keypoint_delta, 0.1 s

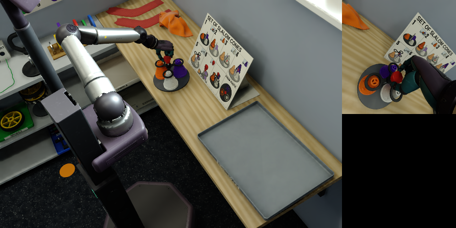R -222 1279 1460, 0 100 -1, 91 0 42, 20, tips 16 23 124, 15 70 125, 6 45 63, -10 42 56, -22 41 51. Base. Camera 1434, -12 76 64, 99 16 0

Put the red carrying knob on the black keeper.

R500502500514500506486500494t500509498i501491498m500500500r500500500l501500500
